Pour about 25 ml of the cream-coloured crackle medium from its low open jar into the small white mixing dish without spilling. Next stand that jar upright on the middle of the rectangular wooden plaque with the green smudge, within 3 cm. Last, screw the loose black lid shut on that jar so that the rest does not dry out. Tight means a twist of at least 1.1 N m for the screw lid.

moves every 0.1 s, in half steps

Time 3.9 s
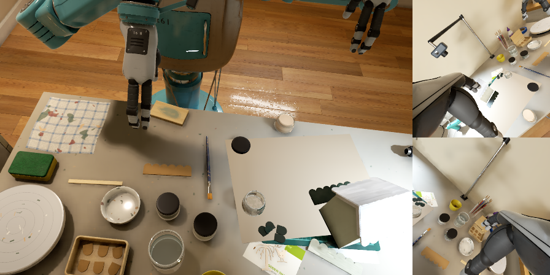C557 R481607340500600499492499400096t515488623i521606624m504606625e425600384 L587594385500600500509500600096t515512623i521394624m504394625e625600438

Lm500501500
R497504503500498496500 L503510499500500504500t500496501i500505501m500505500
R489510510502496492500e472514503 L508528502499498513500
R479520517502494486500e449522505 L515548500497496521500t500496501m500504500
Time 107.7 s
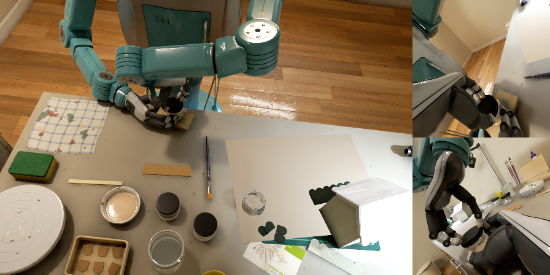C557 R487674386596521517519492402047t515515624i521576625m504577626e399671463 L489664386501600501427502431045t515483624i521423626m504424625e536603375

Rt500529493i500482496 Lt500493499i500504499m500501500
Lt500494499i500503499
Lt500495500
Lt500496500
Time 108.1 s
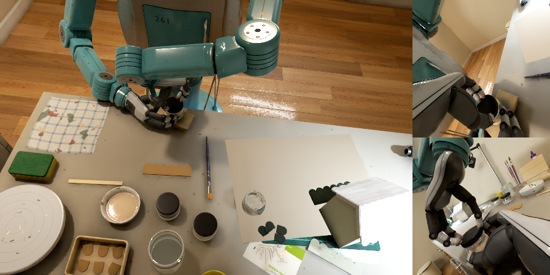C557 R487674386596521517519492402047t515515624i521576625m504577626e399671463 L489664386501600501427502431044t515483624i521423625m504423624e536603375

Lt500494500
Li500503500
hold
hold
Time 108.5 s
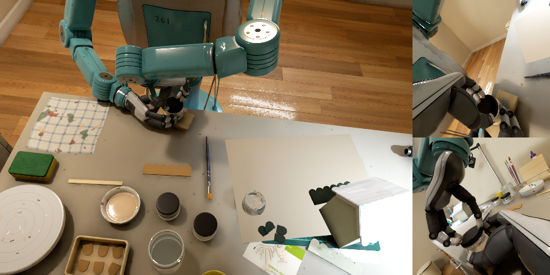C557 R487674386596521517519492402047t515515624i521576625m504577626e399671463 L489664386501600501427501431044t515482624i521423625m504423624e536603375

hold
L502516501i500504500
hold
hold
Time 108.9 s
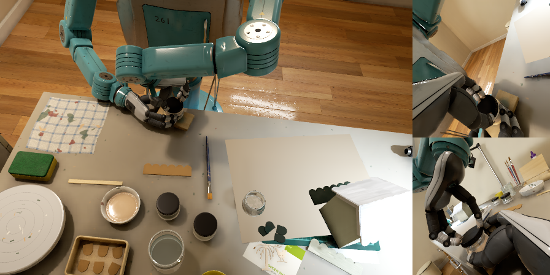C557 R487674386596521517519492402047t515515624i521576625m504577626e399671463 L489664386501600501427501431044t515483624i521423625m504423624e536602375

L500518500
hold
hold
hold
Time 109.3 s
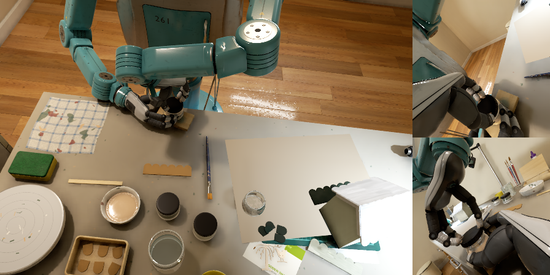C557 R487674386596521517518492402047t515515624i521576625m504577626e399671463 L489664386501600501427501431044t515483624i521423625m504423624e536603375

Lt501486500i501507501m500507502
Li501506501
Lt501487500
hold
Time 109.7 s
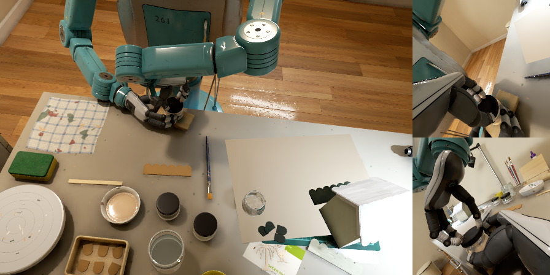C557 R487674386596521517518492402047t515515624i521576625m504577626e399671463 L489664386501600501427502431042t516481626i522424627m504424626e536602375

L501522498i500506500
hold
hold
hold
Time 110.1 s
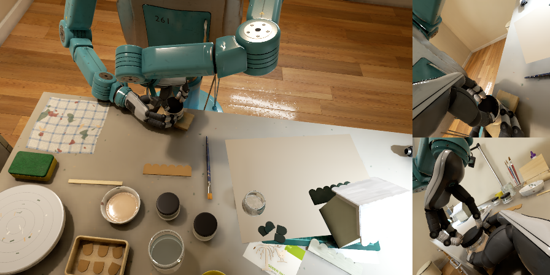C557 R487674386596521517518492402047t515515624i521576625m504577626e399671463 L489664386501600501427502431042t516481626i522425627m504424627e536602375

hold
L500524500
L500526500
L502528501
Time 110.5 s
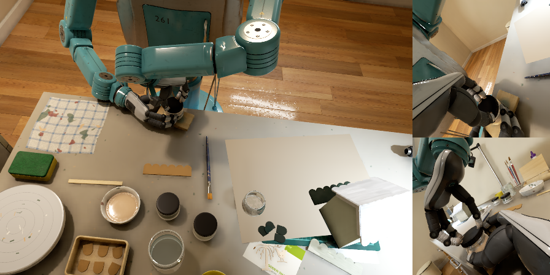C557 R487674386596521517518492402047t515515624i521576625m504577626e399671463 L489664386501600501427502431042t516481626i522425627m504424627e535602375

L503530499
L501530498
L501532498
hold
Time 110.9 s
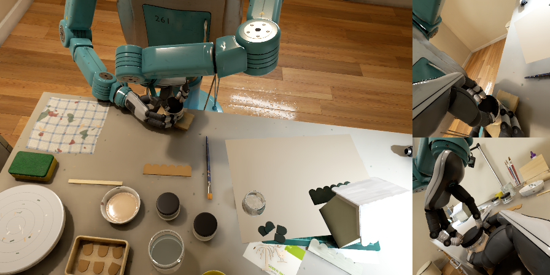C557 R487674386596521517518492402047t515515624i521576625m504578626e399671463 L489664386501600501427502431042t516482626i522425627m504424627e536602375

hold
L501534498500504500500
L501536498500508500500
L501536498500510500500
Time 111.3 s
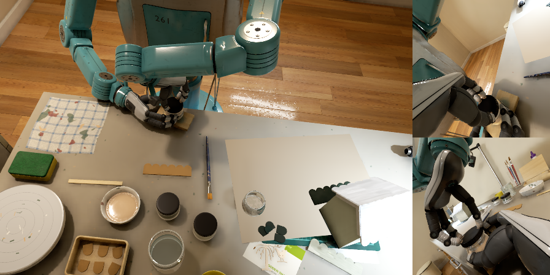C557 R487674387596521517518492402047t515515624i521576625m504578626e399671463 L489664386501600501425501433042t516482626i522425627m504425626e535602375

L501536498501512498500
L501536498501512498500
L501536498500512500500
L503536499500512500500e495530502
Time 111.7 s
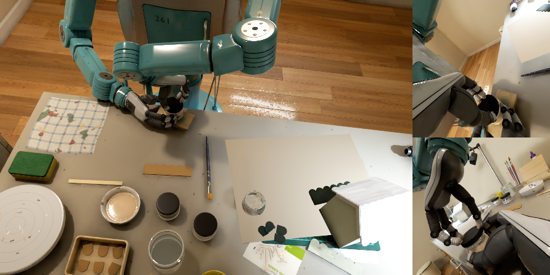C557 R487674386596521516518492402047t515515624i521576625m504578626e399671463 L489664386501600501421501439042t519482626i522424627m503425626e534602375

L503536497501512498500e495536502
L502536496501512498500
L502536496501514498500
L502536496500514500500
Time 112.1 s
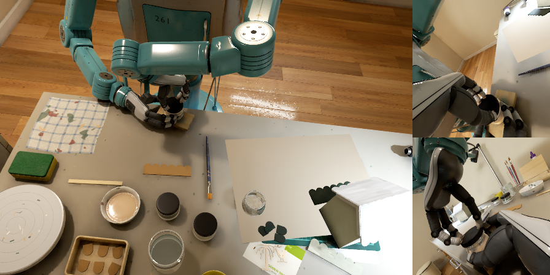C557 R487674386596521516518492402047t515515624i521576625m504578626e399671463 L488664387501600501416502446041t522481626i521424627m503426626e533604375

L503536495500514500500
L503536495501514498500
L503536495501514498500
L504536495500510500500
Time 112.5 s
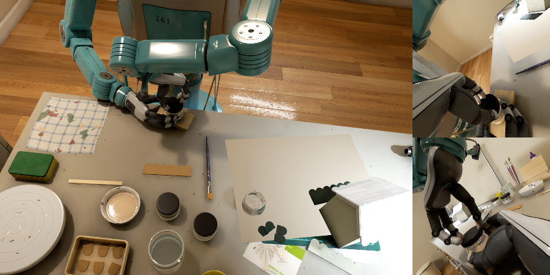C557 R487674386596521516518492402047t515515624i521576625m504578626e399671463 L488664387502600501412502452041t524480626i521423627m502426626e532604375

L505536494500508500500
L503536493500508500500
hold
L503538493501508498500
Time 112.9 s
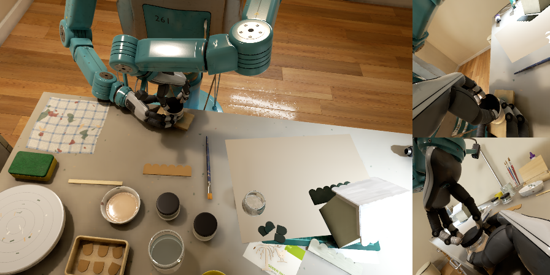C557 R487674386597521516518492402047t515515624i521576625m504578626e399671463 L488664387501600501411501455040t525480626i521423627m502427626e532604375

hold
L503536493500508500500
L503536493500508500500
L503536493500508500500
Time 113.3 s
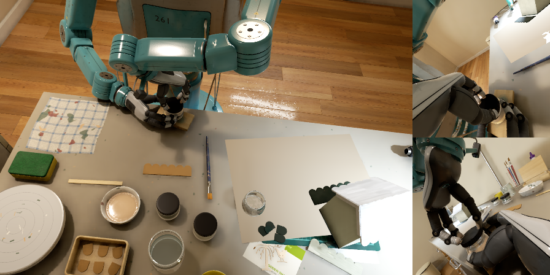C557 R487674386597521516517492402047t515515624i521576625m504578626e399671463 L488664387501600501410502457040t525480626i521423627m502427626e532604375

hold
L503536493500508500500
hold
L503536493500508500500
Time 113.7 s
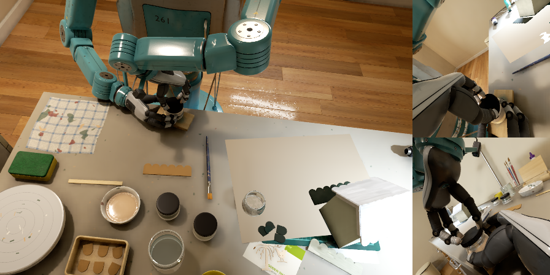C557 R487674386597521515517492402047t515515624i521576625m504578626e399671463 L488664387501600500409501459040t526480625i520423627m502427626e531604376

L503536493500510500500
hold
L503536493501508498500e499526502
L503536493501508498500e499528502
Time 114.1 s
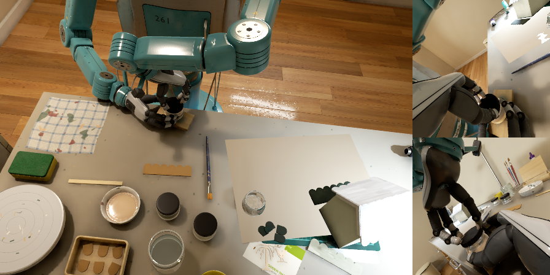C557 R487674386597521515517492402047t515515624i521576625m504578626e399671463 L488664387502600500408502461040t527480625i520423627m502427626e531604376

L503536493500510500500e499526502
L503536493500512500500e499526502
L503536493500514500500e499528502
hold
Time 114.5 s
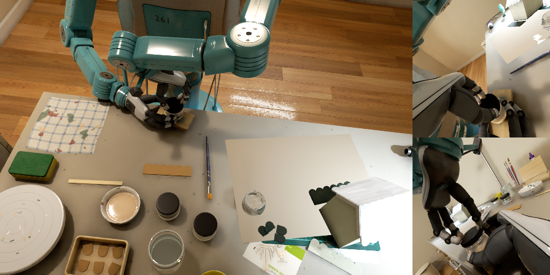C557 R487674386597521515517492402047t515515624i521576625m504577626e399671463 L488664387502600500406502466039t528479625i520423627m502427626e531606376

hold
hold
hold
L503536493502508501500
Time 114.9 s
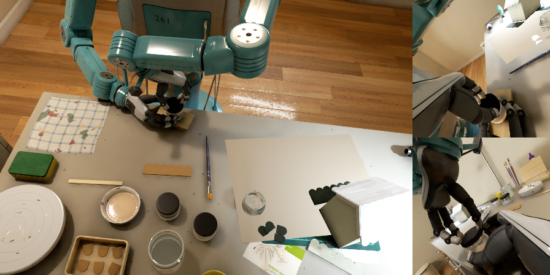C557 R487674386597521515517492402047t515515624i521576625m504577626e399671464 L488664387502600500406502467039t528479625i520423627m502427626e531606376

L503536493502512501500
L503536495500514500500
L503536495500514500500
L500536496500514500500
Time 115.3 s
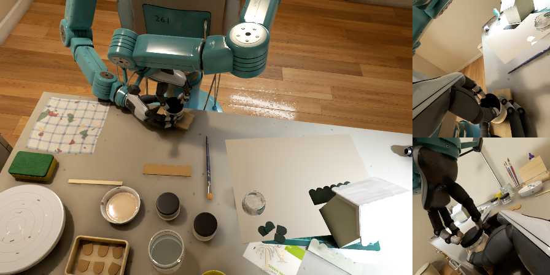C557 R487674386597521515517492402047t515515624i521576625m504577626e399671464 L488664387502600500404502472038t529478625i520423627m501428626e531606376

L501536494500512500500
L500536496502512501500
L503538495503512499500
L503538495503512499500
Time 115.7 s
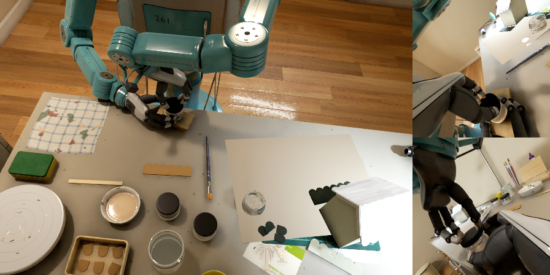C557 R487674386597521515517492402047t515515624i521576625m504577626e399671464 L488664387502600500403502477037t529477625i521423627m502427626e530606376

L500536496502512501500
hold
hold
L500536496503504499500
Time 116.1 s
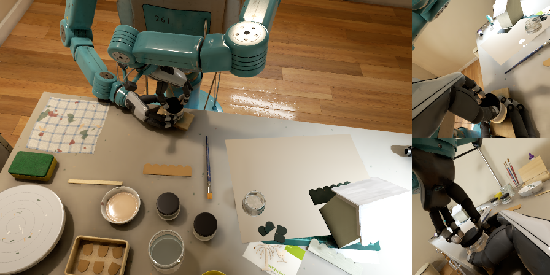C557 R487674386597521515517492402047t515515624i521576625m504577626e399671464 L488664387501600499402501481037t530476625i521422627m502427626e530606376

hold
hold
hold
hold
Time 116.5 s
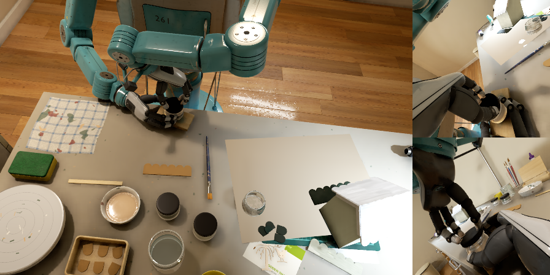C557 R487674386597521515517492402047t515515624i521576625m504577626e399671464 L488664387501600499402501481037t529476625i521422627m502427626e530606376

hold
hold
hold
L502520496t494496500i501505500m501502500
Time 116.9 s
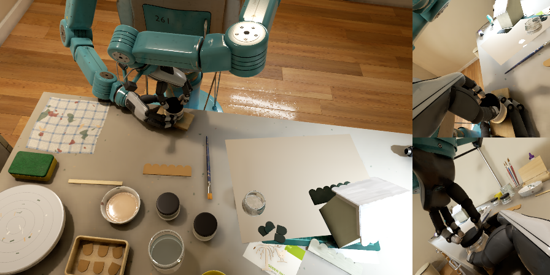C557 R487674386597521515517492402047t515515624i521576625m504577626e399671464 L488664387501600499402501481037t529476625i521422627m502427626e530606376

L502504496503504499500t498499500i500501500m500501500
L499496497496504494500t500501500i500499500m500499500e488482503
L496492500491502491500t500502500i500498500m500498500
L495492502492502494500t501502500i500497500m500497500
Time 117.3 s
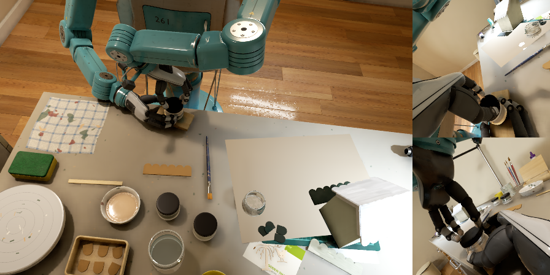C557 R487674386596521516518492402047t515515624i521576625m504578626e399671463 L488663387505600496402504481039t529477625i521421627m502426627e528603376

Lt500503500i500497500m500497500
Lt493508500i500496499m501493499
L500502500500500500500t490508500i500498498m502495499
Lt489506499i500500498m502498499
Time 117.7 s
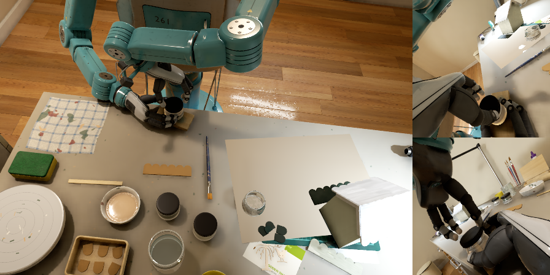C557 R487674386596521517519492402047t515515624i521576625m504578626e399671463 L488662387506600494402505482050t524484625i521418626m503420626e527602377

Li500502499
Lt496501500
Lt497500500
hold
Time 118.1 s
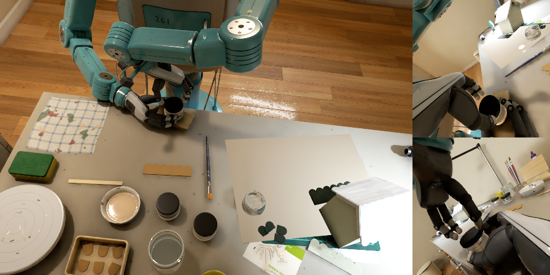C557 R487674386596521517519492402047t515515624i521576625m504578626e399671463 L488662387506600494402505482052t516487624i521419625m504420625e527602377

Lt499498500i500498500m500501500
hold
Lt500498500
hold
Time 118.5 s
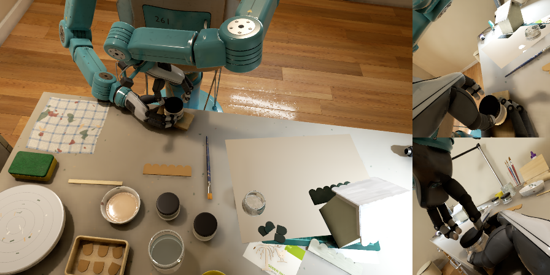C557 R487674386596521517519492402047t515515624i521576625m504578626e399671463 L488662387506600494402505482051t515485624i521418625m504421625e527602377

hold
hold
hold
hold
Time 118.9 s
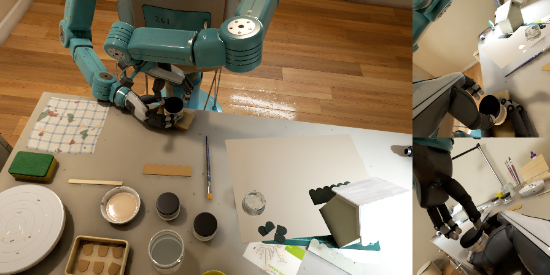C557 R487674386596521517519492402047t515515624i521576625m504578626e399671463 L488662387506600494402505482050t515484624i521418625m504421625e527602377

hold
hold
L499504497508500502500
L497508497516500503500e507504499
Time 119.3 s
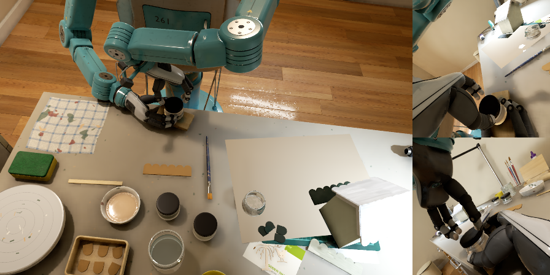C557 R487674386596521517519492402047t515515624i521576625m504578626e399671463 L488663387505600496402505482050t515484624i521418625m504421625e527603377

L499510497514498502500
L500510500
L501512498
L501510498
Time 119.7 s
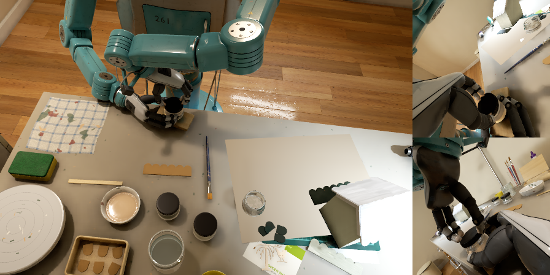C557 R487674386596521517519492402047t515515624i521576625m504578626e399671463 L488665387504600503402505481051t515484624i521417625m504421625e528604377

Li501500500m501501500
hold
Rt502529493i499482497 Lt499499500i501500501m501502500
Lt499498500m501503500
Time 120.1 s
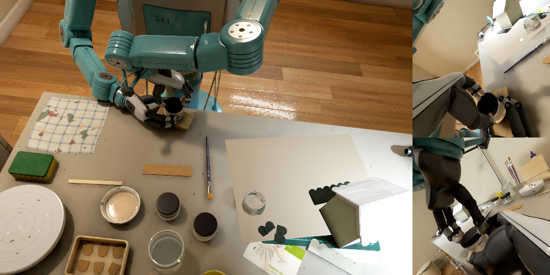C557 R487674386596521517518493402047t515515624i521576625m504578626e399671463 L488665387505600503402505481051t515485624i522417625m504420625e528604377

hold
Lt499497500m500504500
Li499501499m499505500
hold
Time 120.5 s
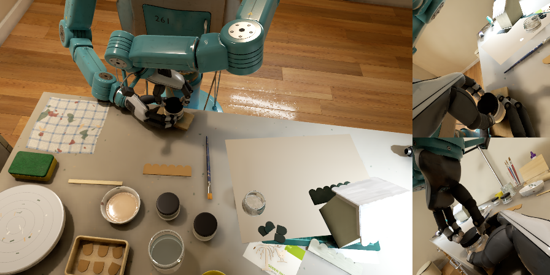C557 R487674386596521517518492402047t515515624i521576626m504578626e399671463 L488665387505600503402505481051t515484625i522417626m504421626e528604377

hold
hold
L498496499
L498492499
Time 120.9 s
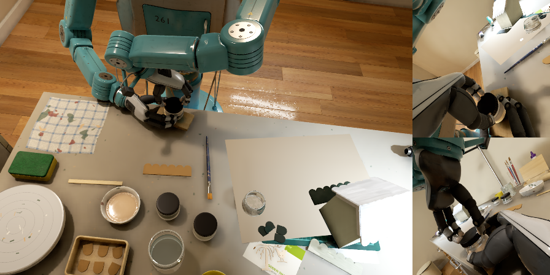C557 R487674386596521517518492402047t515515624i521576626m504578626e399671463 L488665387505600503402505481050t515484625i521417625m504421626e528604377

L496492500
L496496500
L496502498t501501500m501498499
L498508499m501496498
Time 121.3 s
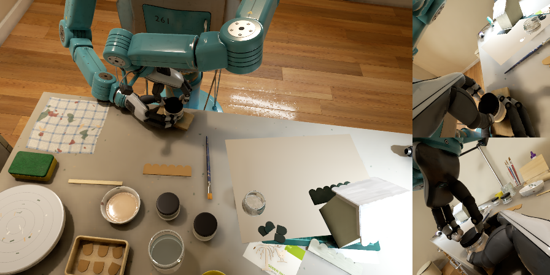C557 R487674386596521517519492402047t515515624i521576626m504578626e399671463 L487664387504600503402505481048t514482624i521417625m504422626e527604377

R500500500 L500500500m502496498
hold
Lm500500501
Lm499502502
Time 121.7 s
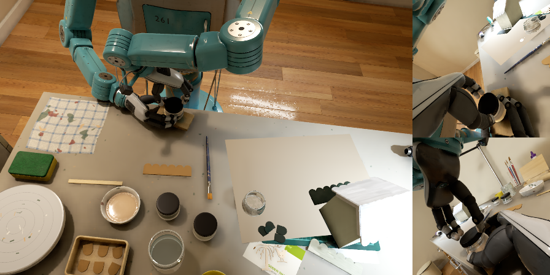C557 R487674386596521517519492402047t515515624i521576626m504578626e399671463 L487664387504600503402505481051t515484625i521417625m505418624e527604377

Lm499503501
hold
L500502500
L500506500
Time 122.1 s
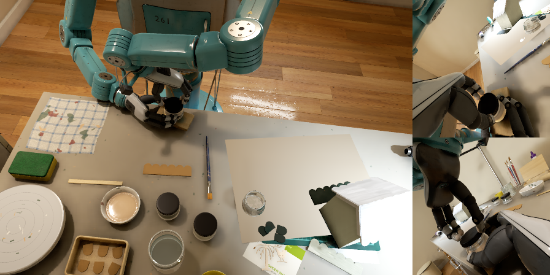C557 R487674386596521517519492402047t515515624i521576626m504578626e399671463 L487664387504600503402505481050t515484625i521417625m504421625e527604377

L500510500
L500510500m500500501
L500510500i500500501m499500502
Li501499501
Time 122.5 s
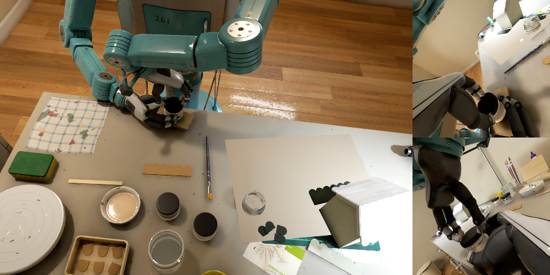C557 R487674386596521517519492402047t515515624i521576626m504578626e399671463 L487665387505600503402506481050t515484625i521417625m504421624e527604377

Lm499501503
Lm500501502
hold
Li500501499m501499502
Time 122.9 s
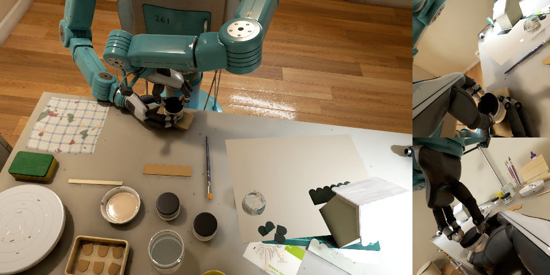C557 R487674386596521517519492402047t515515624i521576626m504578626e399671463 L487664387506600503402506481050t515484625i522416626m504422625e527604377

Li499501499m502498502
Lm502497502
Lm502496501
Lm501495501
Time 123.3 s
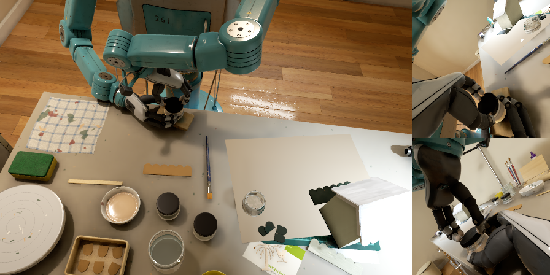C557 R487674386596521517518492402047t515515624i521576626m504578626e399671463 L487664387506600503402506481050t515484625i521417625m505421625e527604377

Lm499495501
Lm498496502
Li501501501m497499501
Lm499503499
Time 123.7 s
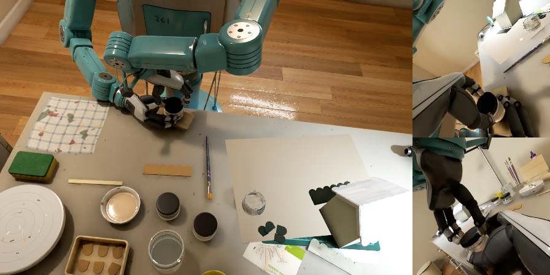C557 R487674386596521517519492402047t515515624i521576626m504578626e399671463 L487666387505600503402505481053t515484625i521416625m503417627e527605377

Lt500490500i500501501m500510499
Lt499485501i500504500m500507502
Lt498484500i500512500m500507502
Lt497479498m501507502
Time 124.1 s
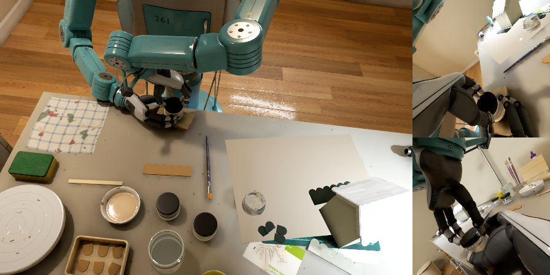C557 R487674386596521517519492402047t515515624i521576626m504578626e399671463 L487665387504600503402505481048t514481626i522416626m502419628e527604377

Lt496477496m501508501
Lt495476496
Lt495476496m501509500
L500504500
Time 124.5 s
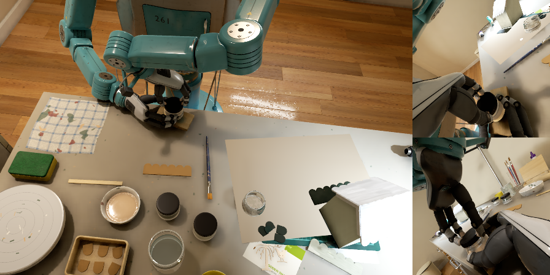C557 R487674386596521516518492402047t516515624i521576626m504578626e399671463 L487665387504600503402505481047t511480627i522416627m503419630e527604377

hold
hold
hold
hold
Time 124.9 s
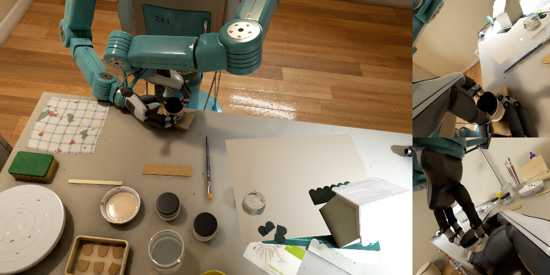C557 R487674386597521516518492402047t516515624i521576626m504578626e399671463 L487665387504600503402505481047t508479627i522416627m503419631e527604377

hold
hold
hold
Rt500529493i500482496
